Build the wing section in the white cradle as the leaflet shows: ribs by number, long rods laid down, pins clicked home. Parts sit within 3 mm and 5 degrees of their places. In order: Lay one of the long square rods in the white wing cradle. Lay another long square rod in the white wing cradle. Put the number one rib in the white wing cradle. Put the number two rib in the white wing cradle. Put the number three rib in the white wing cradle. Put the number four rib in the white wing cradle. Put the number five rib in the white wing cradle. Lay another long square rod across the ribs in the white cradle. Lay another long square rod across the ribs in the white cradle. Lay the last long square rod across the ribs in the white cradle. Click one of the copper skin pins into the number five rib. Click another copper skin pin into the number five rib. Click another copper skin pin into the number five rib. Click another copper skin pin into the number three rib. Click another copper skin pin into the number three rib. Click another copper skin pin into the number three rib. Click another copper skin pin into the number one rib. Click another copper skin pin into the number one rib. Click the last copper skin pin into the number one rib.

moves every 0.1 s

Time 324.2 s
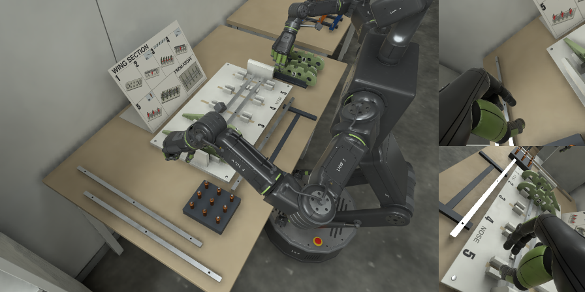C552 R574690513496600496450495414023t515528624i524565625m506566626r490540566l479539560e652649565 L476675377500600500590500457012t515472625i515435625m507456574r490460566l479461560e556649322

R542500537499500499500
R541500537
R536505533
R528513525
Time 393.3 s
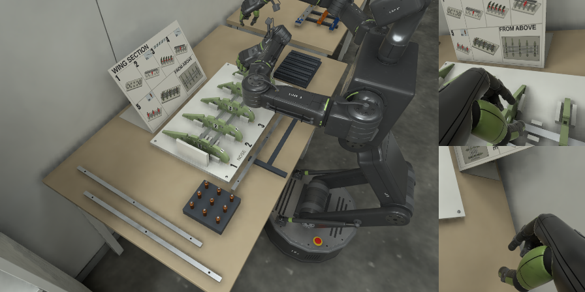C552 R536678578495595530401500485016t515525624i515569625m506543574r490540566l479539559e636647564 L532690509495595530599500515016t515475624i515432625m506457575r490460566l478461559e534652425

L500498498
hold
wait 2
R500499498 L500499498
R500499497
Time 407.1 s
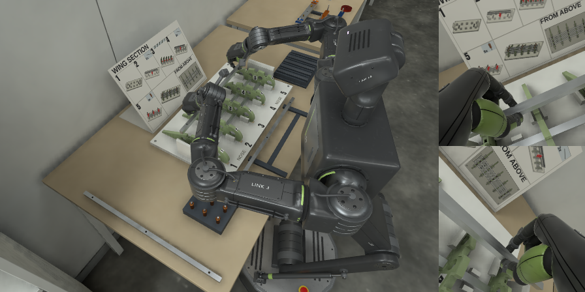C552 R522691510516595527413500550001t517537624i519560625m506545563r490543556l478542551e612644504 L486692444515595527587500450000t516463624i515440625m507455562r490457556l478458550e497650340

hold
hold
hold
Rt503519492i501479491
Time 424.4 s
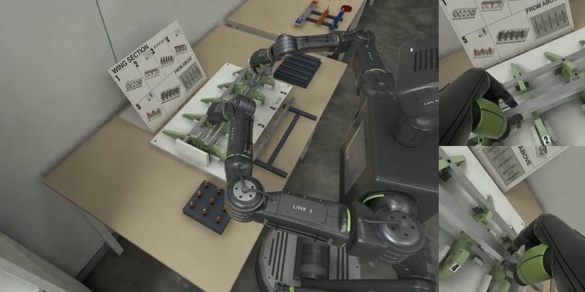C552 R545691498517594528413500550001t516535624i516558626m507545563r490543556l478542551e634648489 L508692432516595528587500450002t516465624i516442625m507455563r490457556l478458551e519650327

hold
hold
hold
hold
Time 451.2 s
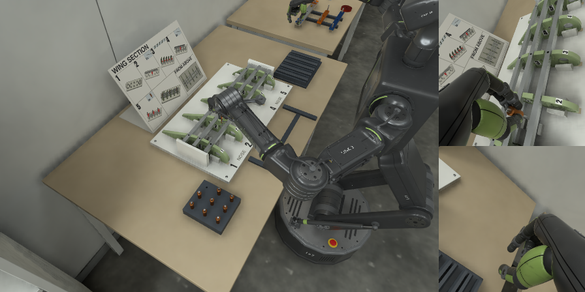C552 R593676580500600500409500542011t515528625i515565626m507543574r490540566l478539560e689644560 L509685430496600505517505402005t515464624i523446625m506443625r490457556l478458551e555647342

L515498551501503500500
L515499550501503501500
L515499550501503501500
L515499550500502500500
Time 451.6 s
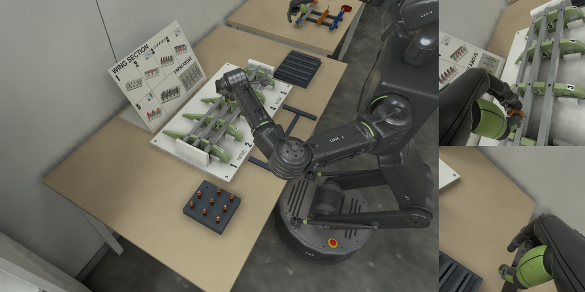C552 R593676580500600500409500542011t515528625i515565626m507543574r490540566l478539560e689644560 L515685452496600505513506401005t516464624i523446625m506443625r490457556l478458551e547646356

L515499550500502500500e488496542
L515498550501502500500e491495541
L515498549501502500500e493496544
L515499549500503500500t500491497i499503498m499507496e496496545
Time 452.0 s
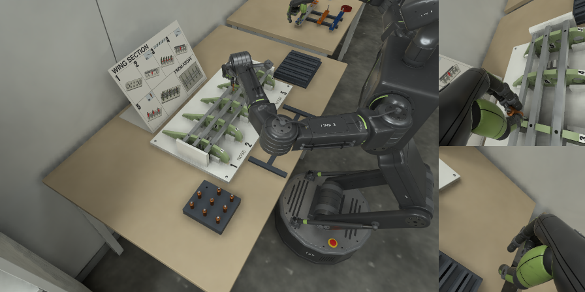C552 R593676580500600500409500542011t515528625i515565626m507543574r490540566l478539560e689644560 L521685474497600505510506401004t516464624i523447625m506443625r490457556l478458551e543644375

L515499549501503501500t500490497i499504498
L515498549501502501500t500489496
L515499549500502500500m500507497
L515499550500503500500
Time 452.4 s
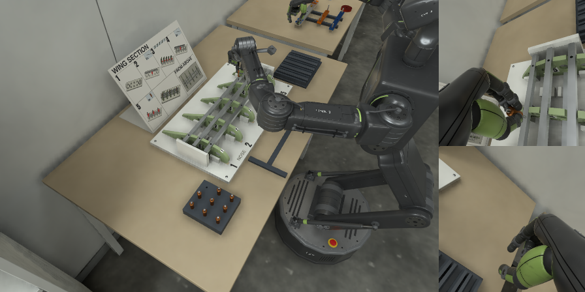C552 R593676580500600500409500542011t515528625i515565626m507543574r490540566l478539560e689644560 L527685496497600505506505400003t516463623i523447624m506443625r490457556l478458551e543644395

L515499550t500490497e513497551
L515499549501502501500
L514498548501502501500
L512501542501502500500
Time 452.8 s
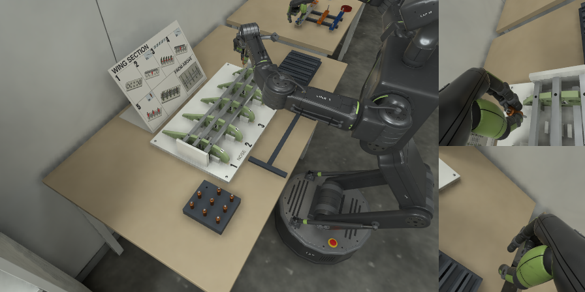C552 R593676580500600500409500542011t515528625i515565626m507543574r490540566l478539560e689644560 L533685518497600505502505400003t516463624i523447624m506443625r490457556l478458551e550643418

L510507533501502500500
L506513521
L503516509
L501512500t499492498i500502500
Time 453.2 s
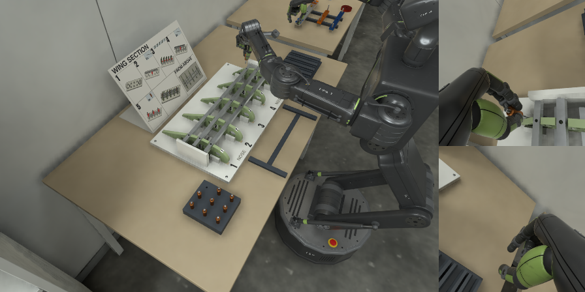C552 R593676580500600500409500542011t515528625i515565626m507543574r490540566l478539560e689644560 L536690529497600506500506400003t516463624i523447624m506443625r490457556l478458551e557647430

L500506497t498494498i500501500m500506497
hold
hold
hold
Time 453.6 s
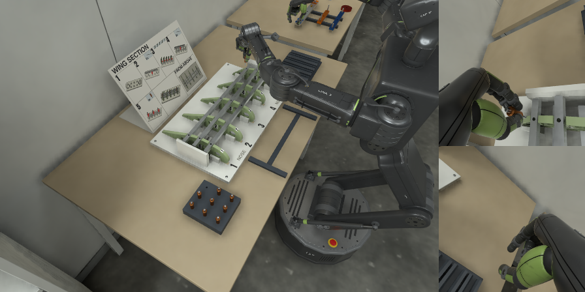C552 R593676580500600500409500542011t515528625i515565626m507543574r490540566l478539560e689644560 L536692529497600506500506400004t516464624i523447625m506443625r490457556l478458551e556648429

hold
hold
L500498497
hold
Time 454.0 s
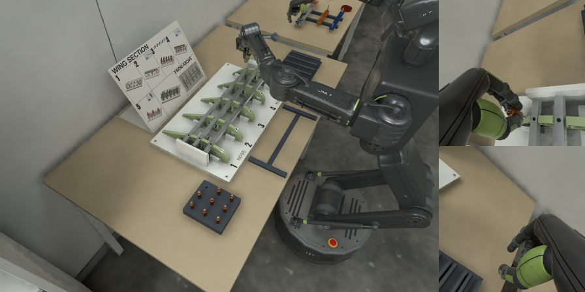C552 R593676580500600500409500542011t515528625i515565626m507543574r490540566l478539560e689644560 L535692529497600506501506400004t515464624i523447625m506443625r490457556l478458551e556648429

hold
hold
Re500495500 L504502498499500499500
L507506497499500498500
L505508497499500498500
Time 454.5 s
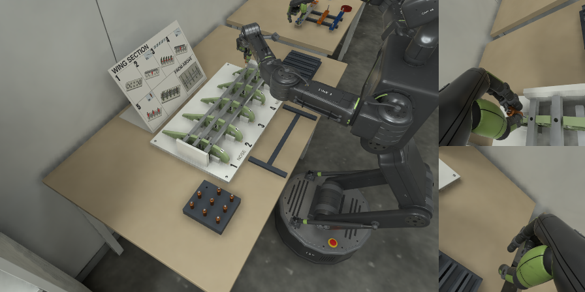C552 R593675580499600500409500542011t515528625i515565626m507543574r490540566l478539560e689643560 L537693529499600505501505400004t515464624i523447625m506443625r490457556l478458551e556648429

L502510497
L502506499
L501505499
L501503498
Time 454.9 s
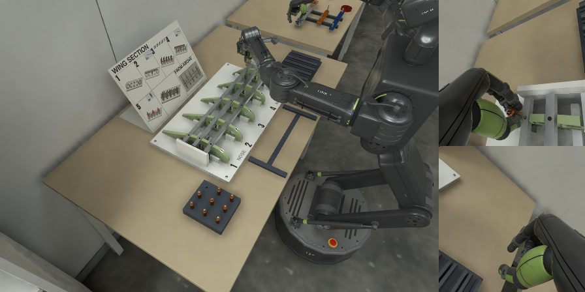C552 R593676580500600500409500542011t515528625i515565626m507543574r490540566l478539560e689643560 L537696528500600504501504400004t515464624i523447625m506443625r490457556l478458551e556650429

hold
hold
hold
L500502499t499491497i500502499m500507497
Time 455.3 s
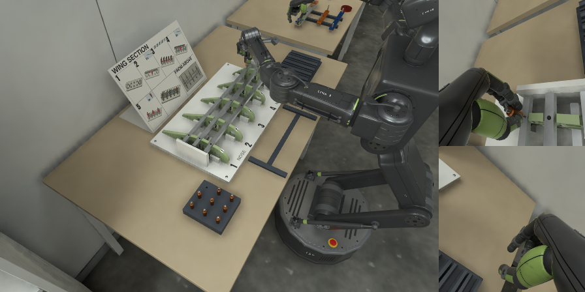C552 R593676580500600500409500542011t515528625i515565626m507543574r490540566l478539560e689643560 L537697528500600505501505400004t515464624i523447625m506443625r490457556l478458551e556650429

L501504499t499485495i499505498m499510496l500500501
L501506499t500482493i498506497m499511494
L500508498t500480492i498507497m499513494
L500509498t500480491m500514493
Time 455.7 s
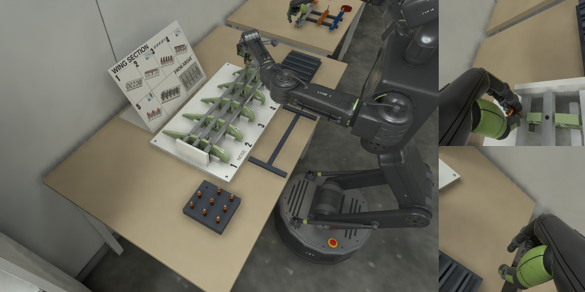C552 R593676580500600500409500542011t515528625i515565626m507543574r490540566l478539560e689643560 L537699528500600505501505400001t516462623i523449624m505443625r490457556l478458551e556651429

L500510498t500480492
L500511498
L500512498
L500509499
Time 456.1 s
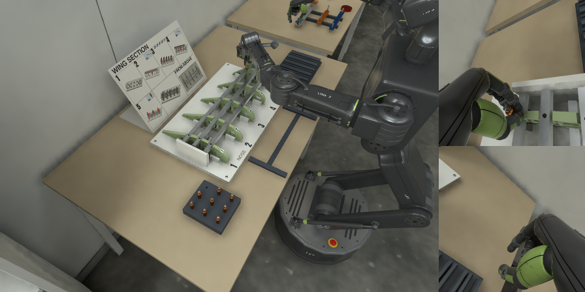C552 R593676580500600500409500542011t515528625i515565626m507543574r490540566l478539560e689643560 L537701528499600505501505400001t516462623i523450624m506443625r490457556l478458551e557653429

hold
hold
hold
L500503498
L500499498
